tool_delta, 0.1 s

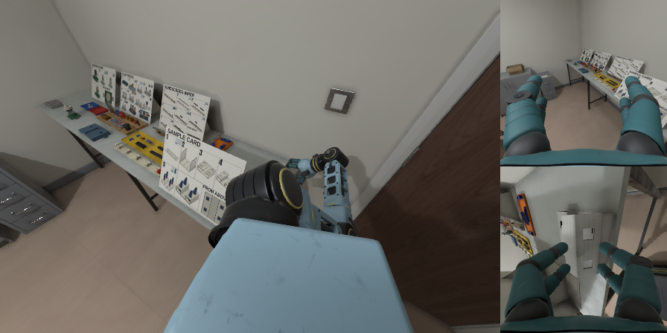R 184 562 535, -57 73 38, 61 68 -40, 42, tips 19 -29 131, 19 29 131, -19 29 131, -19 -29 131. L -421 124 -150, -48 7 88, 88 6 47, 112, tips 19 66 131, 19 -66 131, -19 -66 131, -19 66 131. Base. Head -80 44. Camera 641, 0 70 72, 100 0 0

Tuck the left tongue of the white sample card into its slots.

R501508511488500500501t500501499i500500500m500500500r500500500 L500500500500500500500t500500500r500500500 B500500500
